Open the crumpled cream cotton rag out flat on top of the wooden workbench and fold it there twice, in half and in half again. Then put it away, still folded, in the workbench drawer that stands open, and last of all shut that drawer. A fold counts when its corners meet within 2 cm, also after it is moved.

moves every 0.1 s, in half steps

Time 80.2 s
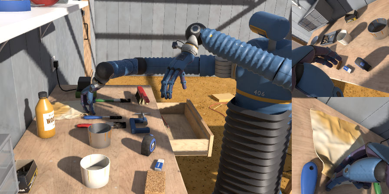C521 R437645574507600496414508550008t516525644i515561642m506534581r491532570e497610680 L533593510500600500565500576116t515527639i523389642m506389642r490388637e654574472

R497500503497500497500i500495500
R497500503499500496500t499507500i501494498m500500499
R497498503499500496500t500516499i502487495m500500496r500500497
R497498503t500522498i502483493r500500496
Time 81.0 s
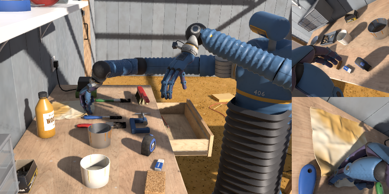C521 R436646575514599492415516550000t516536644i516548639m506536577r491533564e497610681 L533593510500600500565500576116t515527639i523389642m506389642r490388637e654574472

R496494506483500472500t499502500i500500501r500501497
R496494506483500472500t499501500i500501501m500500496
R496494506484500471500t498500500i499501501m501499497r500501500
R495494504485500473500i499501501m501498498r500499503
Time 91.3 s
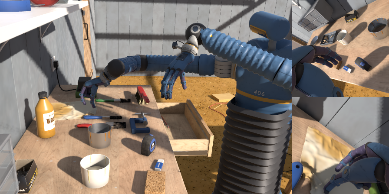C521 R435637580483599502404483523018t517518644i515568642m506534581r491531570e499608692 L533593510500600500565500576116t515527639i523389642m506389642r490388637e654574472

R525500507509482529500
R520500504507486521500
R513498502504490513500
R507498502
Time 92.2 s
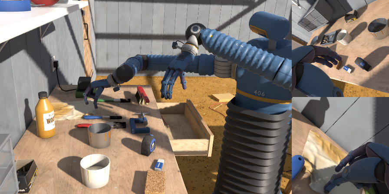C521 R438638581469595504406469512017t517519645i515567642m506534581r491531570e500609698 L533593510500600500565500576116t515527639i523389642m506389642r490388637e654574472

R500500500496504476500t498498499
R500502500495506470500
R500506500493506466500
R500508500495506466500
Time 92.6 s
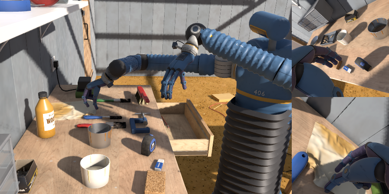C521 R439640581491600501402491516015t516520644i515566642m506534581r491531570e500607696 L533593510500600500565500576116t515527639i523389642m506389642r490388637e654574472

R500512500495506472500
R502520499496504480500
R502520499499502490500
R502516499
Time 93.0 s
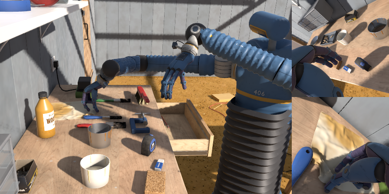C521 R439645580504600499402504519015t516520644i515566642m506534581r491531570e499609694 L533593510500600500565500576116t515527639i523389642m506389642r490388637e654574472

R503506501
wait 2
Rt498502500i499499500m501500499
Rt499505500i500495500
hold
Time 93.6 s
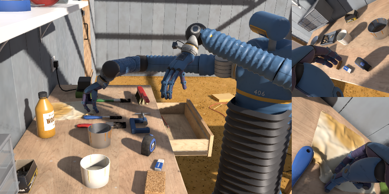C521 R439646580504600499402504519013t517521645i515565642m506534581r491531570e499609694 L533593510500600500565500576116t515527639i523389642m506389642r490388637e654574472

Rt498505500i500495500
Rt498505499i500496500
Ri500496500
Rt498505499i500496500
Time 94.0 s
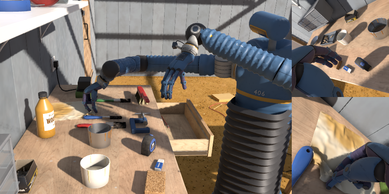C521 R439646580504600499402504519004t517528644i515559642m507535580r491531570e499609694 L533593510500600500565500576116t515527639i523389642m506389642r490388637e654574472

Rt498505499i500496500
Rt498505499i500496500
Rt499505499i500496500
Rt499505499i500496500
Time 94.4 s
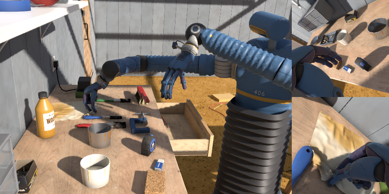C521 R439646580504600499402504519000t516533644i515555642m507535580r491531570e499609694 L533593510500600500565500576116t515527639i523389642m506389642r490388637e654574472

Rt499505499i500496500
Rt498505499i500496500
Rt498505499i500495500
Rt498505499i500495500
Ri500499499
Rt499507500i501492497
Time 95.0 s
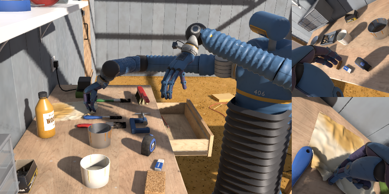C521 R439646580504600499402504519000t516537643i515553643m507535580r491531570e499609694 L533593510500600500565500576116t515527639i523389642m506389642r490388637e654574472

Rt500519497i503482491m500499497r500501497
Rt501530494i505472486m500500496r500500496
Rt501533493i505470484r500500496
Rm500500496r500501496
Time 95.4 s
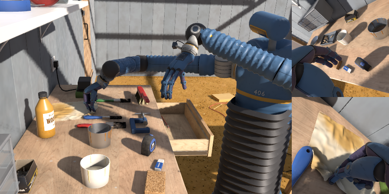C521 R439646580504600499402504519000t516538643i514552642m507536578r491532566e499609694 L533593510500600500565500576116t515527639i523389642m506389642r490388637e654574472

Rm500500496r500501496
hold
Rm500500496r500501497
Rr500501497
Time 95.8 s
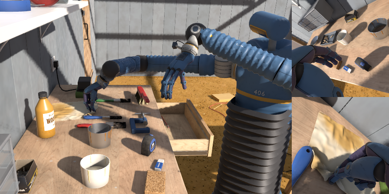C521 R439646580504600499402504519000t516538644i514552643m506536577r491533562e499609694 L533593510500600500565500576116t515527639i523389642m506389642r490388637e654574472

R502498499r500501497
R498490501499500498500m500500496r500501497
R490478503499504498500
R477460507499508496500r500502498
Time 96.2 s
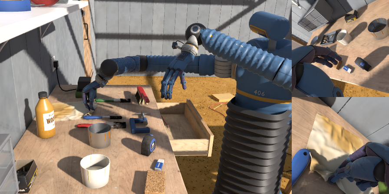C521 R437643581505600499402505521000t516538644i514552643m506537577r491534558e499609693 L532593510500600500565500576116t515527639i523389642m506389642r490388637e654574472

R467448509498514492500m500500496e494486475
R454446513497520490500e491482465
R442454515496526489500
R436472517495530485500
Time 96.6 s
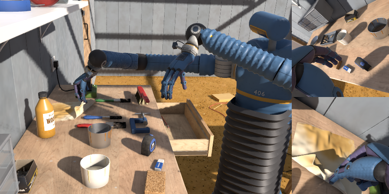C521 R427634583513599495408514536000t516538644i514552643m506537576r491536557e498605687 L533593510500600500565500576116t515527639i523389642m506389642r490388637e654574472

R436484517493530485500
R439502520491530486500m500500496
R445518518491530486500
R452530515492528488500
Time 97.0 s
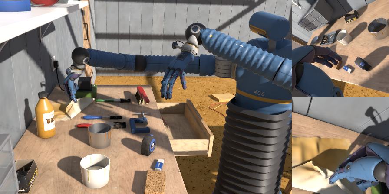C521 R414636586523596484420528554000t516538644i514552643m506537576r491536557e496606679 L533593510500600500565500576116t515527639i523389642m506389642r490388637e654574472

R462532512492522490500
R476526510493514492500
R489516506496508495500m500500496
R499506503
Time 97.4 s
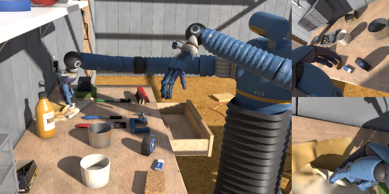C521 R409642588527594478428534560000t516538644i514552643m506537575r491536557e496608675 L533593510500600500565500576116t515527639i523389642m506389642r490388637e654574472

hold
hold
R502496499
Rt502531493m500500497
Rt501520497i504479490m500499498r500498503
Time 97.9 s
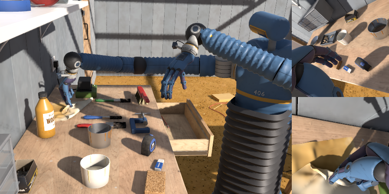C521 R409642588526594479428534560000t516538643i514552643m506537575r491536557e496608675 L533593510500600500565500576116t515527639i523389642m506389642r490388637e654574472

Rt499499501i502496497m500499501r500496508
Rt498485501i500508499m500500502r500498509
Rt498482500i500510499m500500503r500499508
Rt498481500i499512501m500500502r500499506
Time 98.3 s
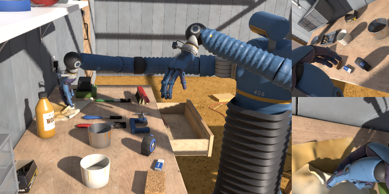C521 R409642588526594479428534560007t516526644i515560642m506535578r491533568e496608675 L533593510500600500565500576116t515527639i523389642m506389642r490388637e654574472

Rt499491500i500505501m500500502
Rt499497500i499500500m500499502
R504492501i500498500
R504484499501500504500e500492494
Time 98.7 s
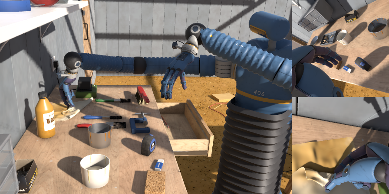C521 R409642588526594479427534560012t516521644i515562642m506534580r491531570e496608675 L533593510500600500565500576116t515527639i523389642m506389642r490388637e654574471

R504472499505496509500t498501500i500498500
R508458498512492517500t499504500i500496499m501501500
R512452498516490522500t499501500i500499500
R515464499516486524500
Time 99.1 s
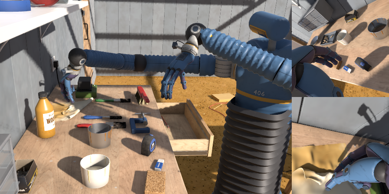C521 R409635588515598488420519558008t517524645i515560642m507534580r491531570e496605676 L533593510500600500565500576116t515527639i523389642m506389642r490388637e654574472

R518478503517484526500m500500501
R520490504516482529500
R520496502516482529500
R520498504515484527500
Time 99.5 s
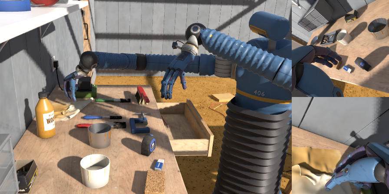C521 R412634589495600501412495548010t517523645i515561642m506534580r491531570e497604683 L533593510500600500565500576116t515527639i523389642m506389642r490388637e654574472

R521496501515484527500
R522496503515482527500t499499499
R520496504512484525500m500501501e507502527
R516498503511488520500e504498518
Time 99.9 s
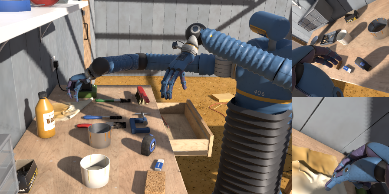C521 R414633590475596509410474536008t517524644i515561642m506534580r491531570e498605690 L533593510500600500565500576116t515527639i523389642m506389642r490388637e654574472

R511498503506492513500
R506500500504496507500m500500501
hold
R504494501500500500500
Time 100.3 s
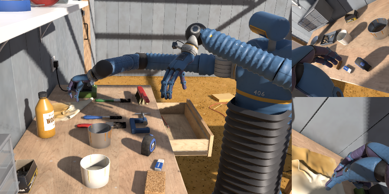C521 R415634590471595511411469532008t517525644i515561642m506534580r491531570e499605692 L532593510500600500565500576116t515527639i523389642m506389642r490388637e654574472

Rm500500501
hold
hold
R501498491498502494500t499503498i500496500
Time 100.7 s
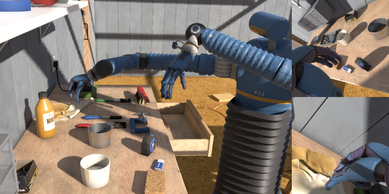C521 R415634590471595511410469532008t517525644i515561642m506534581r491531570e499605692 L533593510500600500565500576116t515527639i523389642m506389642r490388637e654574472

R500502479494506489500t499505498i500495500
R499506465492512482500t499505498i500494500m500500502
R502510453488516476500t498504498i499494500
R502514453488516476500t498504498i500494500m500500501
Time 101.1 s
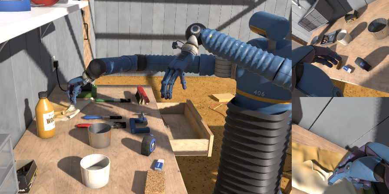C521 R415637582486599506411485542000t517537643i515554643m506535582r491531570e497605683 L532593510500600500565500576116t515527639i523389642m506389642r490388637e654574472

R502520461491514480500i500494499
R503526476493510485500i500494500
R503530489i500494499
R501526497499502498500i500493499
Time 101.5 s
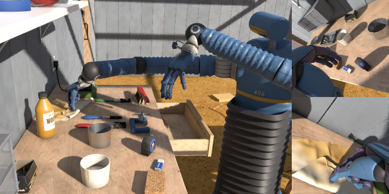C521 R416644577496600503412495548000t517539643i515551643m506535582r491531570e496608675 L533593510500600500565500576116t515527639i523389642m506389642r490388637e654574472

R502516499t499500499i501497498
R502506499t499498499
R499498503i500497499m500500499
R497496503499500498500t498493500i500500499
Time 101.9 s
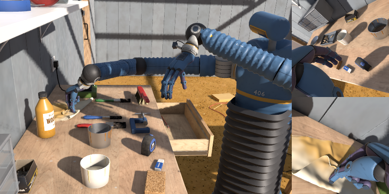C521 R415645577496600503413495548000t517539643i515551643m506535582r491531570e496609675 L533593510500600500565500576116t515527639i523389642m506389642r490388637e654574472

R497496503t498495500i500497499
R497496503497500497500t497491501i500501499m500499499
R497496503t497494501i500499500
R497496505499500496500t497490501i500503500e500496494
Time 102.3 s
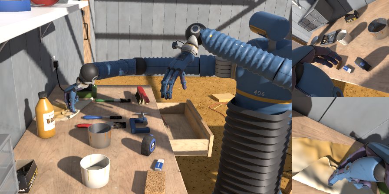C521 R414645578498600501412498548000t516534644i515550642m506534582r491531570e496609675 L533593510500600500565500576116t515527639i523389642m506389642r490388637e654574472

R499496504t498493500i500501500
R497496505499500498500t497489500i500504500
R497498503t498492500i500502500
R497498503t498489500i500505500
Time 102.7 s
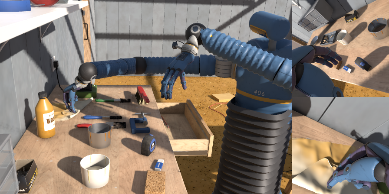C521 R413645579500600500412500548000t515528644i515553642m506533582r491531570e496608675 L533593510500600500565500576116t515527639i523389642m506389642r490388637e654574472

R497498503t498492500i500502500
R497498503497500499500t498489500i500505500
R499498503i499503500
R499498503t498488500i500506500
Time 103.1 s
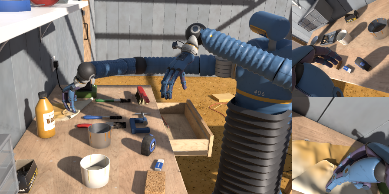C521 R412645579501600499413501548009t515521644i515558642m506533582r491531570e496608675 L533593510500600500565500576116t515527639i523389642m506389642r490388637e654574472

R499498503t498492499i500503500
R499498503t498489499i500506500
R499498503
R497498503501500502500t498488499i499506500
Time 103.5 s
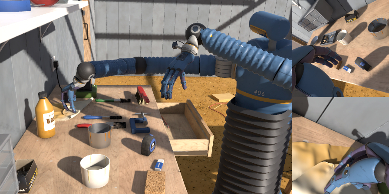C521 R411645580501600499412501548017t515516644i515564642m506532582r491531570e496608675 L533593510500600500565500576116t515527639i523389642m506389642r490388637e654574472

R497498503i500503500
R499498503503500501500t499488499i500505500m501502499
R499498503
R499498503501500504500t499490498i500506500
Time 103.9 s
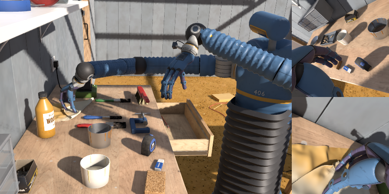C521 R409646581500600500413500548031t515505644i515569642m506533582r491531570e496608675 L533593510500600500565500576116t515527639i523389642m506389642r490388637e654574472

R499498503i500505500m500501499
R499498503t499492498i500507500
R499498503
R499498503t499491498i500507500
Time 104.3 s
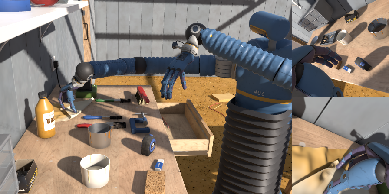C521 R408646581499600500413499548040t514500643i515576642m506534581r491531570e496608675 L533593510500600500565500576116t515527639i523389642m506389642r490388637e654574472

R499496503t499494498i500506500
R499496503t499492498i500509500
R499496503501498504500i500509500
R499496503t500492498i500512500
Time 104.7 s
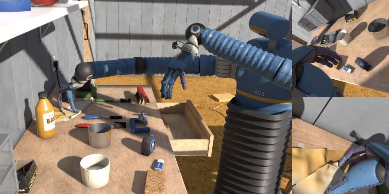C521 R407646582498600501412498548053t513492641i515586642m506534581r491531570e496608675 L533593510500600500565500576116t515527639i523389642m506389642r490388637e654574472

R499496503i500509500
R497496503t501493498i500505500
R497496503t501495499
R499496503t501494502i500503500
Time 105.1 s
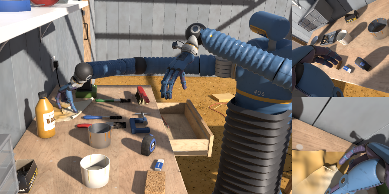C521 R406646582498600501412498548063t514485639i515592642m506534581r491531570e496608675 L533593510500600500565500576116t515527639i523389642m506389642r490388637e654574472

R499496503t501501501
Rt501499498i500502500
R501496502t501498496
R503480501t501500497
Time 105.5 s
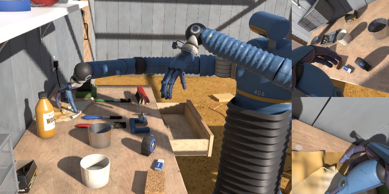C521 R406646583498600501412498548068t515481641i515595642m506534581r491531570e496608675 L533593510500600500565500576116t515527639i523389642m506389642r490388637e654574472

R506462504503500501500t501505502i500498500
R511448513504496507500t500510503i500494500
R516442524504490511500t500514503i500491500
R525450538507484517500t500513501i500489500e508486556
